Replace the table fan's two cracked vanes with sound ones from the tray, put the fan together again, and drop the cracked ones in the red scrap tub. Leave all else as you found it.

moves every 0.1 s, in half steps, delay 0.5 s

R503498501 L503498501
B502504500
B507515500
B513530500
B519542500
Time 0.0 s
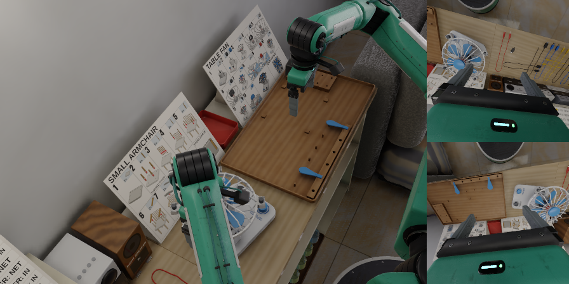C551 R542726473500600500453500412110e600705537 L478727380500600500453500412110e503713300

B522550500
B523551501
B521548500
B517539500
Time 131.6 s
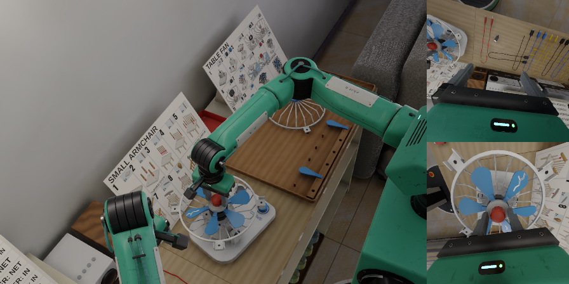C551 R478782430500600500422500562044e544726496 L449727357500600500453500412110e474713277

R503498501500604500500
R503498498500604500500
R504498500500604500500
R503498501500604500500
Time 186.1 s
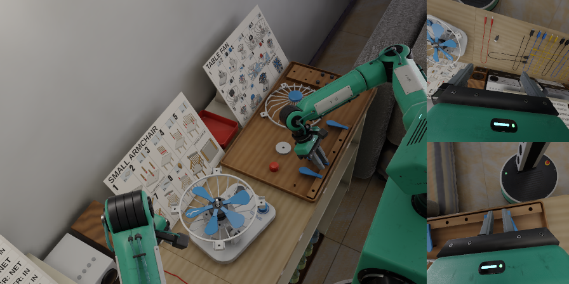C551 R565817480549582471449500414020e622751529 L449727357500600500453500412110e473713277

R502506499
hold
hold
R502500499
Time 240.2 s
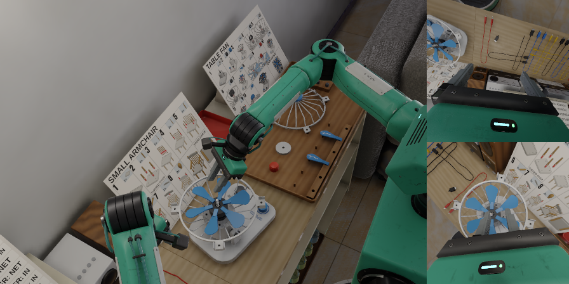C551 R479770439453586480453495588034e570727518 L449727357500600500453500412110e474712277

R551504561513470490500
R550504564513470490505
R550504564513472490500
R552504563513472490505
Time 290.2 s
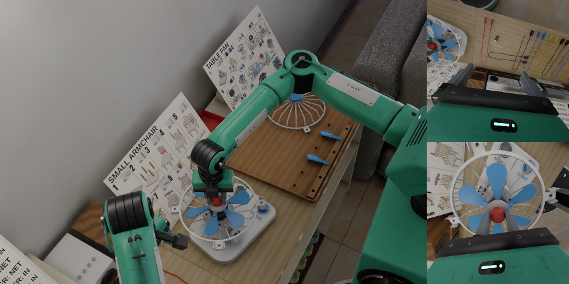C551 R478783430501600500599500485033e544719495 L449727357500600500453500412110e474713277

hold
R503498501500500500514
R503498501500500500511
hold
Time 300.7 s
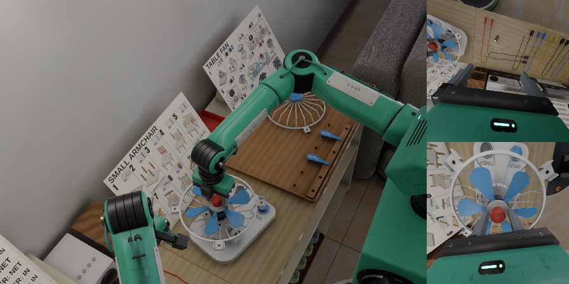C551 R478783430500600500588500453044e544719495 L449727357500600500453500412110e474713277

R503498501500470500500
R503498501500450500500
R503498501500432500500
R503498501500414500500
R503498501498402501500
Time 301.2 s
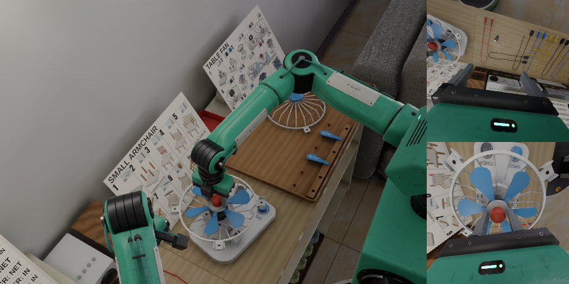C551 R478783430501600500589499455044e544719495 L449727357500600500453500412110e474713277

R503498501498396501500
R504498502500394500500e500502500
R504498502501392502500
R503498501501394502500
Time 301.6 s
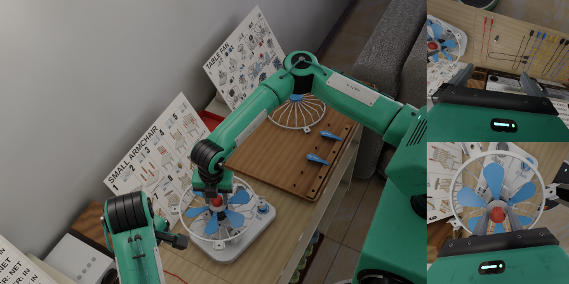C551 R478783430501600500600499503044e544720495 L449727357500600500453500412110e474713277

R503500501500394500500
R503498501500394500500
R503498501500394500500
R503498501500394500500
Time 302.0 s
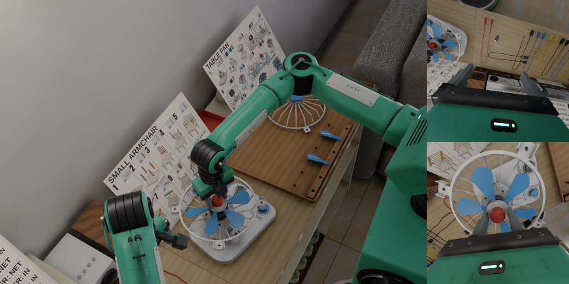C551 R478783431500600500569500572044e544721495 L449727357500600500453500412110e474713277

R503498501500394500500
R503498501500396500500
R503498501498406501500
R503500501498420501500
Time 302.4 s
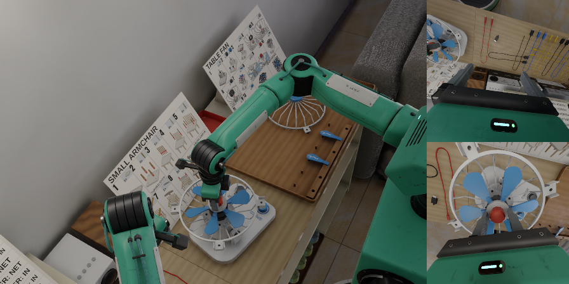C551 R478783431500600501499499600044e544723495 L449727357500600500453500412110e474713277

R503500501500442500500
R503498501500460500500
R503498501500480500500e499496498
R503498501500494500500
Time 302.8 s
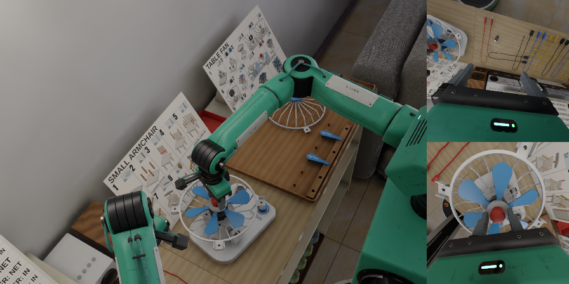C551 R478783430500600500431499572044e544724496 L449727357500600500453500412110e474713277

hold
R503498501500500500460
R503498501500500500460
R503498501500500500460
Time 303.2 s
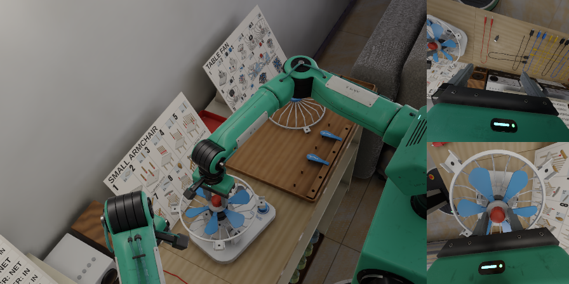C551 R478783430500600500412500547044e544725496 L449727357500600500453500412110e474713277

hold
hold
hold
hold
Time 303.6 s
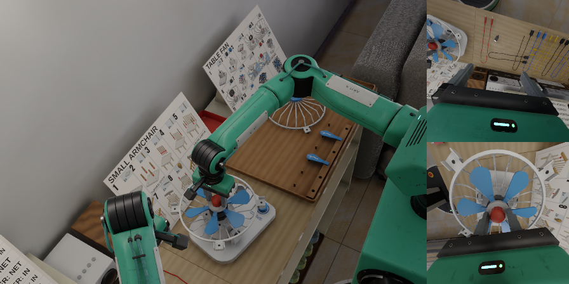C551 R478783430500600500411500546033e544724496 L449727357500600500453500412110e474713277

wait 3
R503498501500508500500
R503498501500518500500
R503498501500528500500
R503498501500534500500
R501498502500540500500
R501498502500546500500
R501498502500564500500
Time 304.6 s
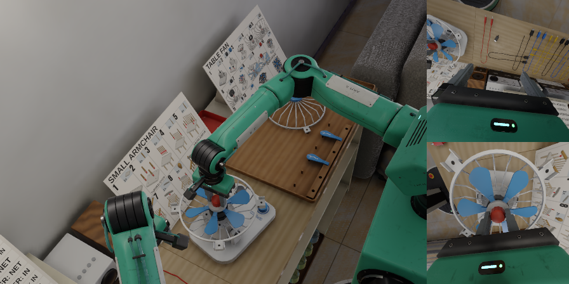C551 R478783430500600500414500552033e544724496 L449727357500600500453500412110e474713277

R501498502500582500500
R501498502500592500500
R501498502500590500500
R501498502500574500500
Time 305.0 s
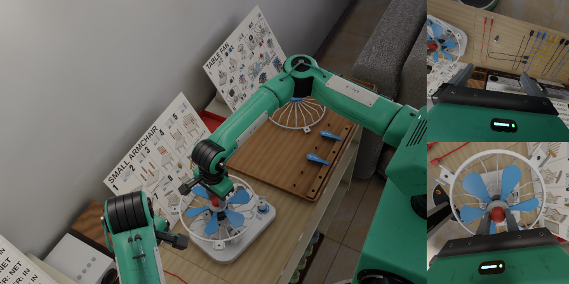C551 R478783430500600500433500574033e544724496 L449727357500600500453500412110e474713277

R501498502500554500500
R501498502500530500500
hold
hold
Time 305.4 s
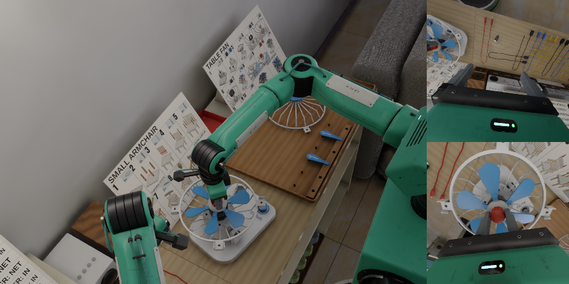C551 R478783430500600500488500599033e544723496 L449727357500600500453500412110e474713277

R501498502500508500500
R501498502500516500500
R501498502500526500500
R501498502500532500500
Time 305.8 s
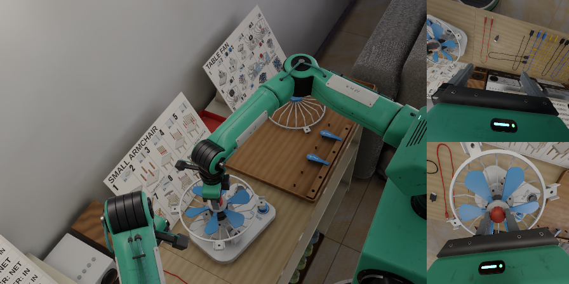C551 R478783430500600500514500599033e544723496 L449727357500600500453500412110e474713277

R501498502500530500500
R501498502500522500500
R502498503500512500500
hold
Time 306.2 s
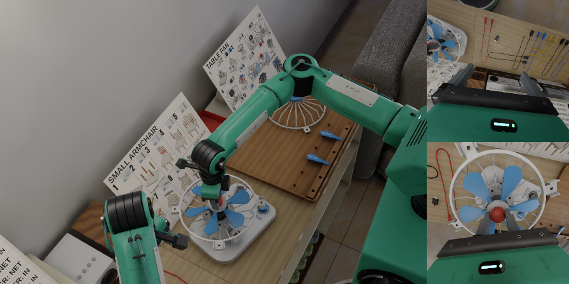C551 R478783430500600500525500597033e544723496 L449727357500600500453500412110e474713277

hold
hold
R501498502500508500500
R502498503500516500500
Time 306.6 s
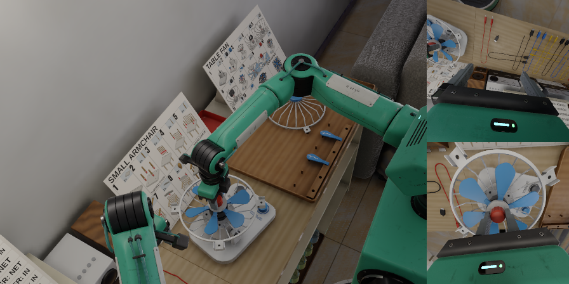C551 R478783430500600500540500592033e544723496 L449727357500600500453500412110e474713277

R502498503500518500500
R502498503500518500500
hold
hold
hold
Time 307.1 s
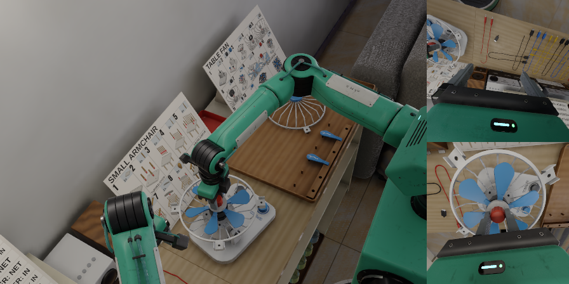C551 R478783430500600500544500590033e544723496 L449727357500600500453500412110e474713277

R502498503500508500500
R502498503500516500500
R502498503500520500500
R502498503500518500500
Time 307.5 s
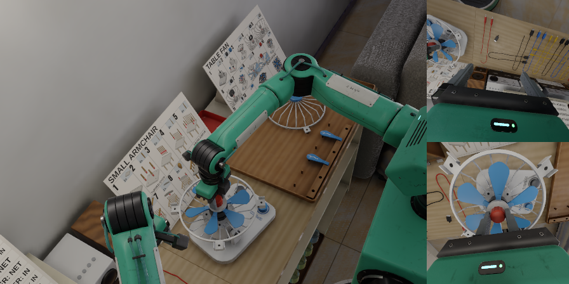C551 R478783430500600500552500585033e544723496 L449727357500600500453500412110e474713277

R502498503500512500500
hold
hold
R502498503500508500500
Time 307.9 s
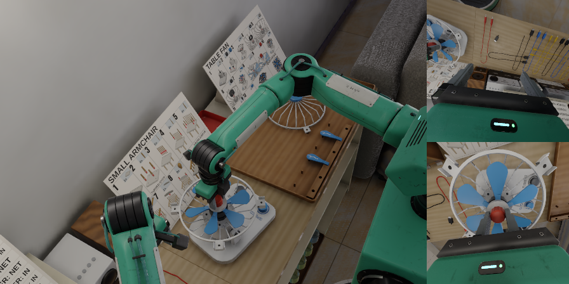C551 R478783430500600500558500581033e544723496 L449727357500600500453500412110e474713277

R502498503500516500500
R502498503500518500500
R502498503500518500500
hold
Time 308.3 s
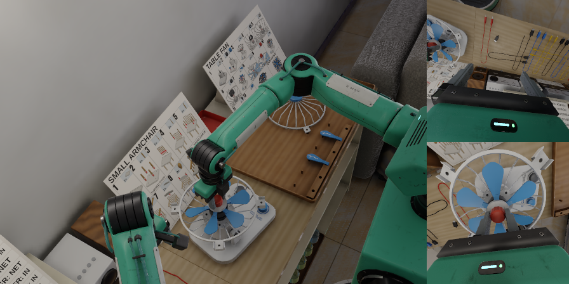C551 R478783430500600500564500577033e544722496 L449727357500600500453500412110e474713277

hold
R502498503500502500500
hold
hold
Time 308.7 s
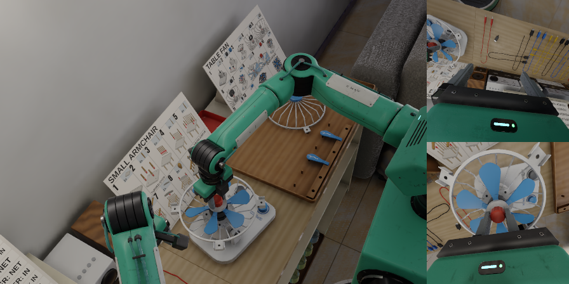C551 R478783430500600500570500571033e544722496 L449727357500600500453500412110e474713277

R502498503500508500500
R502498503500516500500e498492497
R502498503500520500500
R502498503500518500500
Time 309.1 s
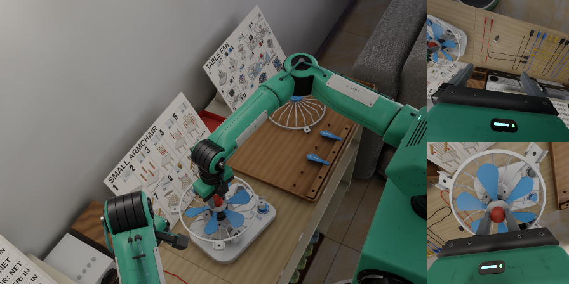C551 R478783430500600500574500567033e544722496 L449727357500600500453500412110e474713277

R502498503500512500500
hold
hold
R502498503500508500500
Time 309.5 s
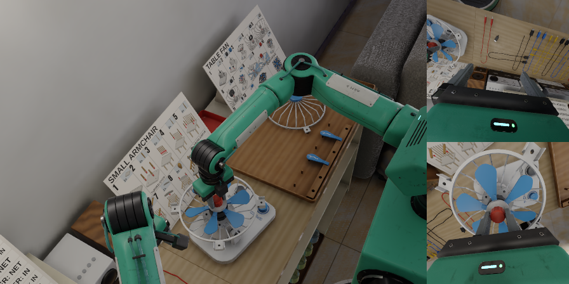C551 R478783430500600500579500562033e544721495 L449727357500600500453500412110e474713277

R502498503500516500500
R502498503500520500500
R502498503500518500500
R502498503500512500500
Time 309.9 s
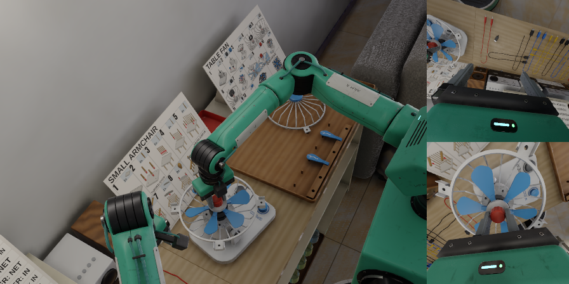C551 R478783430500600500583500556033e544721495 L449727357500600500453500412110e474713277

hold
hold
R502498503500510500500
R502498503500516500500
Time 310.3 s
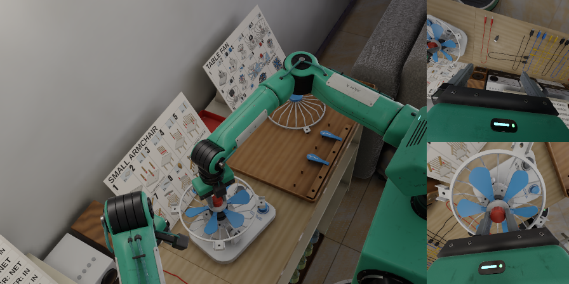C551 R478783430500600500588500548033e544721495 L449727357500600500453500412110e474713277

R502498503500520500500
R502498503500520500500
hold
hold
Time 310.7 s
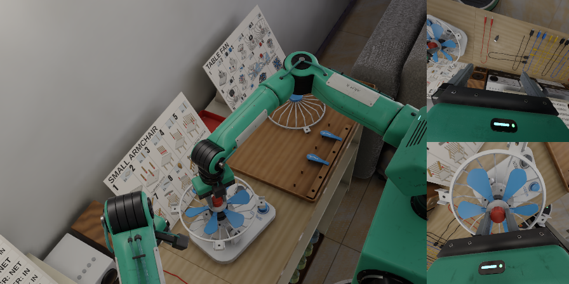C551 R478783430500600500590500544033e544721495 L449727357500600500453500412110e474713277

hold
R502498503502510499500
R502498503502518499500
R502498503500522500500
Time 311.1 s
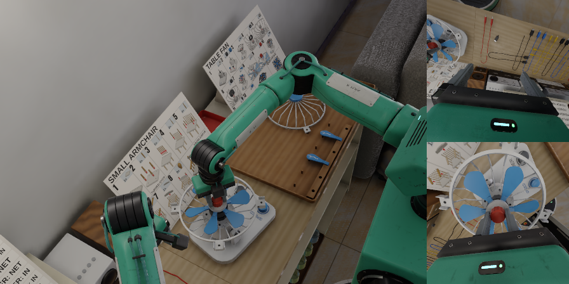C551 R478783430500600500595500533033e544721495 L449727357500600500453500412110e474713277

R502498503500520500500
hold
R502498503502506499500
hold
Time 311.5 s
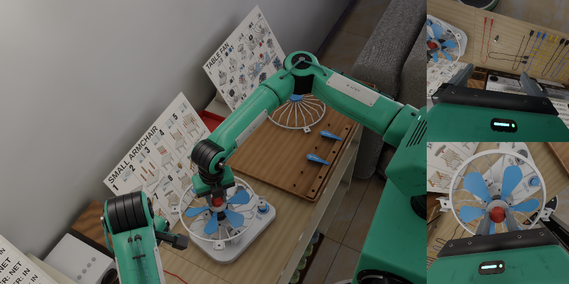C551 R478783430500600500596500528033e544720495 L449727357500600500453500412110e474713277

hold
R502494503
R502492503502500499500
hold
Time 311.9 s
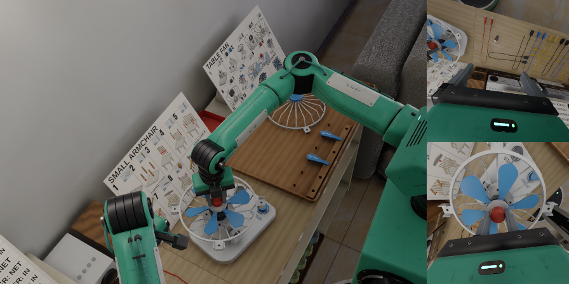C551 R478783430500600500598500519033e544720495 L449727357500600500453500412110e474713277

hold
hold
R504492502500500500517
R504494502
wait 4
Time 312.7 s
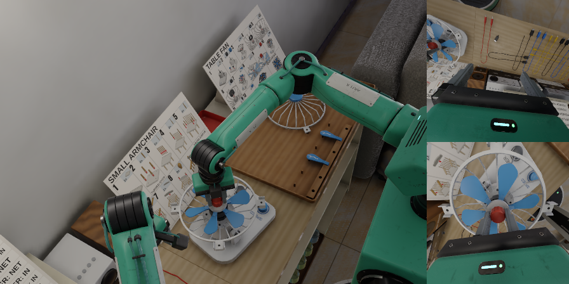C551 R478783430500600500598500519033e544720495 L449727357500600500453500412110e474713277

R503488501
R503474501500500500504
R503458501
R505446504500498500504
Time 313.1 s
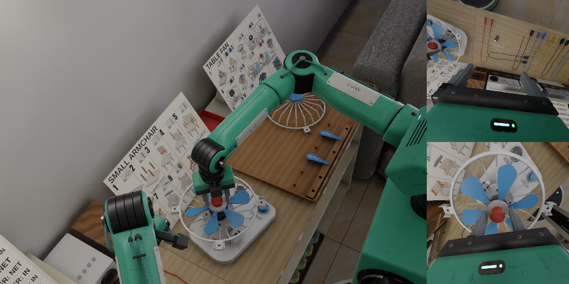C551 R478783430500600500598500519050e544720495 L449727357500600500453500412110e474713277

R514444520500492500500
R524454542500486500500
R538476566500478500500
R548492583500470500503
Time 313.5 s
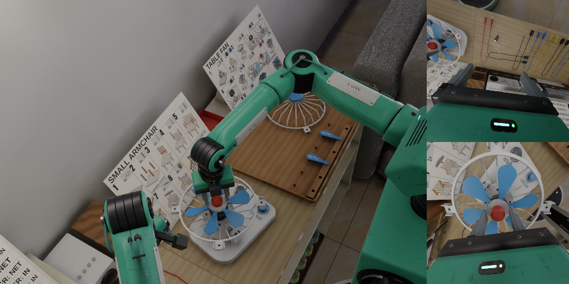C551 R478780430500600500598500519053e545719495 L449727357500600500453500412110e474713277

R554502591500466500500
R553502589500466500500
R552502588500466500500
R552502588502468499503
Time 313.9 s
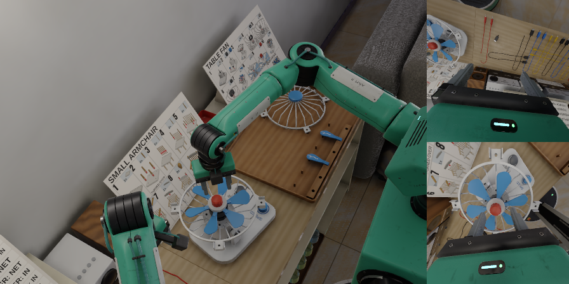C551 R481769436500600500597500526057e551714501 L449727357500600500453500412110e474713277

R551504590502468499500
R551506590500468500500e577508542
R552508588500468500500
R552510588500468500500
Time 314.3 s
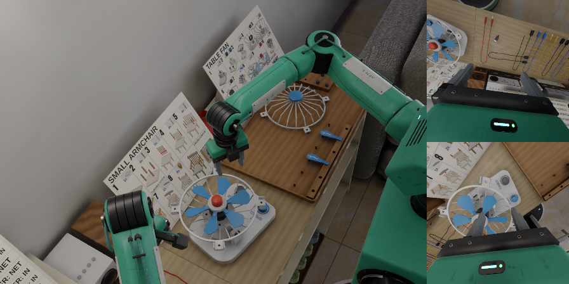C551 R491770455500600500587500549060e566716514 L449727357500600500453500412110e474713277

R553514585500468500500
R550514587502470499503
R551516589502470499500
R551518589500470500500
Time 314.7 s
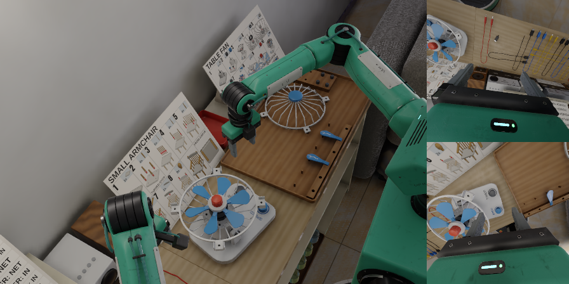C551 R502771474500600500573500568063e584718524 L449727357500600500453500412110e474712277

R551518590500470500500
R551518590500470500500e567508508
R549518590500470500500
R548518588500470500505
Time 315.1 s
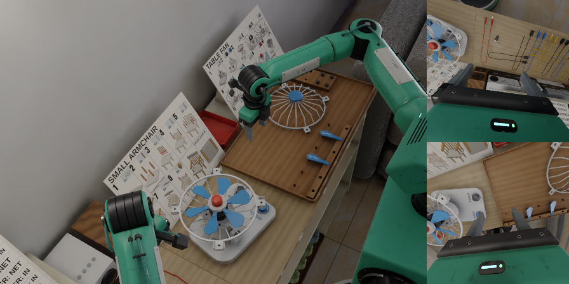C551 R512774492500600500556500583066e600722529 L449727357500600500453500412110e474713277

R549516585502470499500
R549516585502470499497
R550516587500470500500
R550516587500470500500
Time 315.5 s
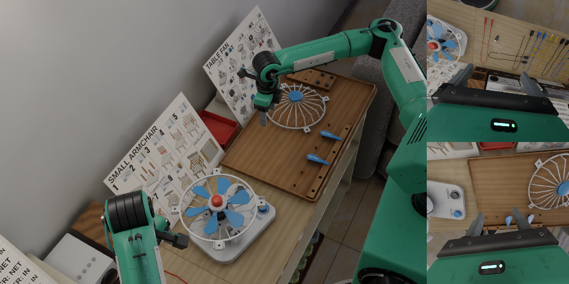C551 R523778512500600500536500593066e616725531 L449727357500600500453500412110e474713277

R550514587501470502500e539502496
R550516587503470501500
R549518585502470499500
R546522580500472500505
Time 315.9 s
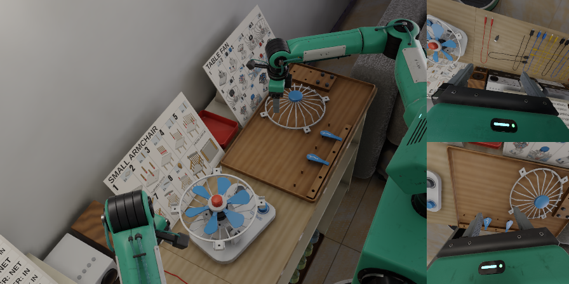C551 R533782530501600500514500599068e627727531 L449727357500600500453500412110e474713277

R538532566500478500500
R527542547503484501496
R516552528503490501500
R509554516
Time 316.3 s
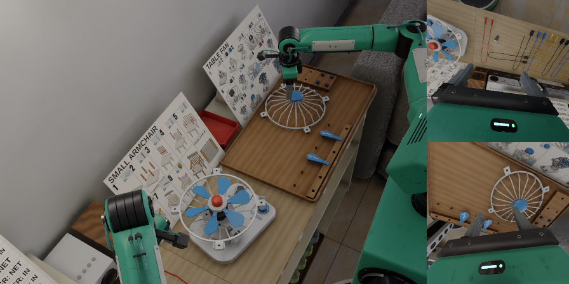C551 R543786549500600500492500600068e635728530 L449727357500600500453500412110e474713277

R507548508500498500500
R506538506
R502526503
R503516501
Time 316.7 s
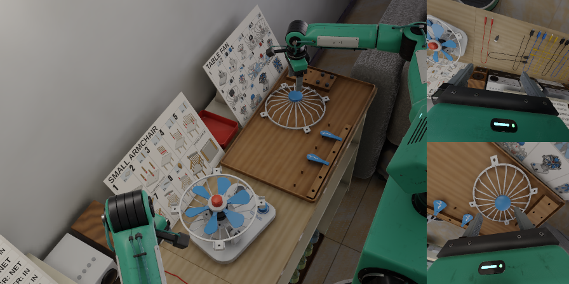C551 R550794562500600500477500597069e637731530 L449727357500600500453500412110e474713277

R502506499
hold
hold
hold
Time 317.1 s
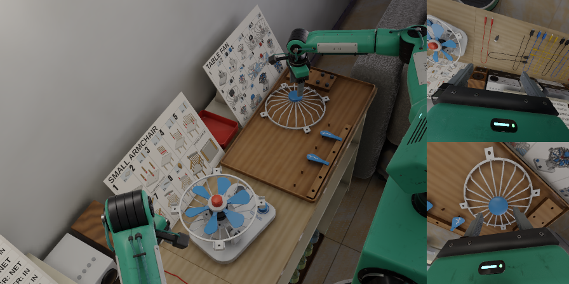C551 R551804565500600500476500597069e636733530 L449727357500600500453500412110e474713277

hold
R498496497
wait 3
R500502496
R500508496
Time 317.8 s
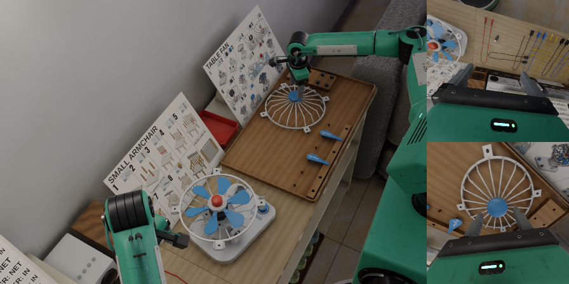C551 R551806565500600500476500597069e636733530 L449727357500600500453500412110e474713277

R500518496
R501524497
R501526497e488500502
R501524497
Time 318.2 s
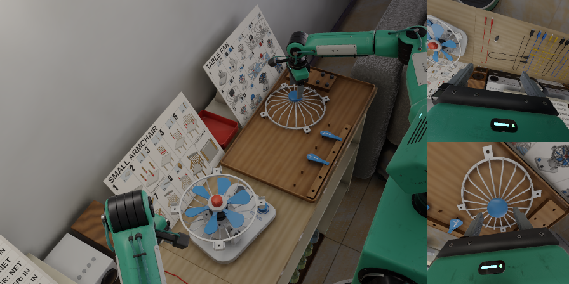C551 R551806565500600500476500597069e636733530 L449727357500600500453500412110e474713277

R502518499
R502512499
R502504499
hold
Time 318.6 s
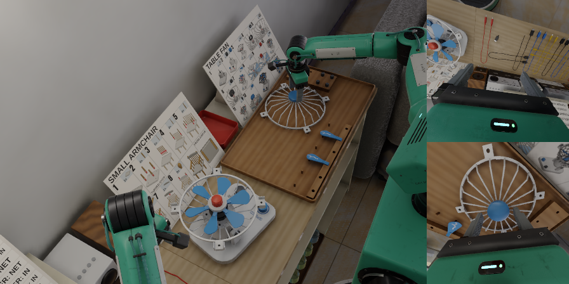C551 R550811564500600500476500597069e635734530 L449727357500600500453500412110e474713277

hold
R501498497
R501498497500498500493
R502498499
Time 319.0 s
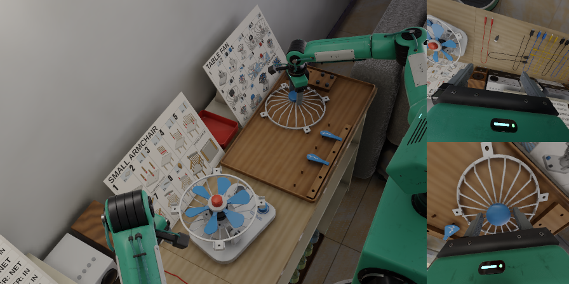C551 R550814564500600500476500597069e634734530 L449727357500600500453500412110e474713277

R503498501500500500500
hold
hold
R501498497500500500460
R501498497500500500460
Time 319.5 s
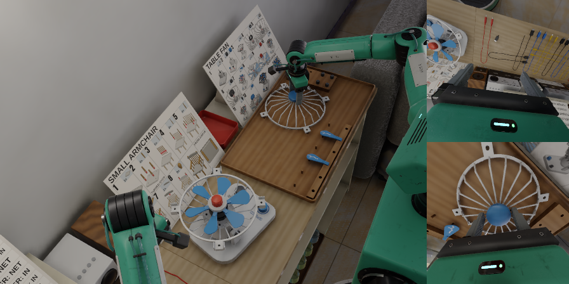C551 R550814564500600500475500597062e634734530 L449727357500600500453500412110e474713277

R501498497500500500490
R502498499500500500490
R502498499500500500490
hold
